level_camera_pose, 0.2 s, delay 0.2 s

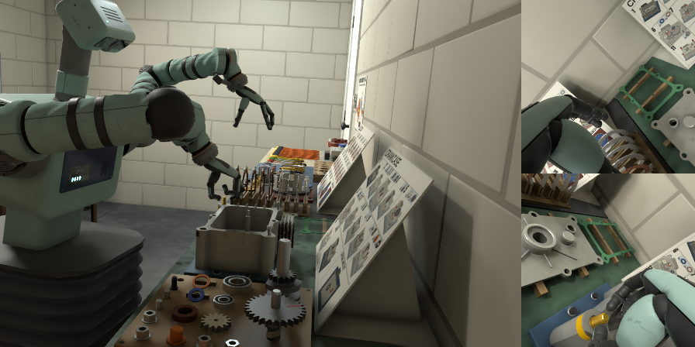R -69 279 1103, 1 100 0, 98 -1 18, 11, tips 14 23 91, 15 56 92, 6 36 61. L -16 110 1352, 0 100 0, -99 0 12, 81, tips 13 10 103, 18 -89 104, 3 -90 105. Camera 1241, 1 18 98, 100 -6 0
R483570526501600500598499518011t500500500i500500500m500500500 L496527588500600500401500512081t500500500i500500500m500500500

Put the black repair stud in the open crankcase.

R480566511501600500595500531011t500499500m500500501
